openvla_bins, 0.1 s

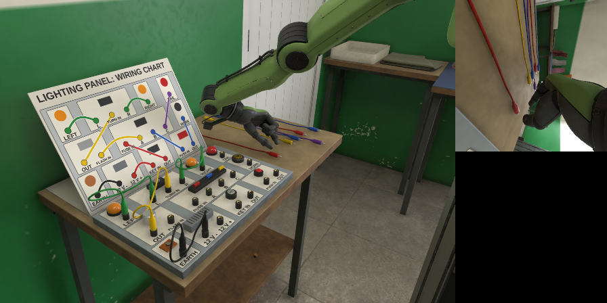R 134 -26 1052, 63 77 -12, 58 -36 73, 11, tips 15 28 124, 15 65 125, 6 43 74, -10 40 66. Camera 1332, 1 -88 -47

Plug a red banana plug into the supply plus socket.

128 132 130 132 125 130 30 128 128 128 128 128 128 128 128 128 128 128 128
